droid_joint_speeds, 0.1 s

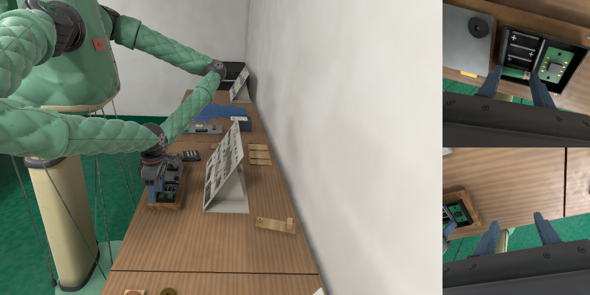R joints 56 79 -99 138 -128 68 -113, 398 -362 182, 0 0 -100, 0 -100 0, 60. L joints 70 6 -125 114 -123 73 -59, 368 -110 55, 0 12 -99, 0 -99 -12, 49. Torso joints 933. Base. Camera 603 -1183 745, 1 91 -42, 100 0 3

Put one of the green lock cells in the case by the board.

[0.00, 0.00, 0.00, 0.00, 0.00, 0.00, 0.00, 0.46, 0.00, 0.00, 0.00, 0.00, 0.00, 0.00, 0.00, 0.42, 0.000, 0.000, 0.000, 0.00]
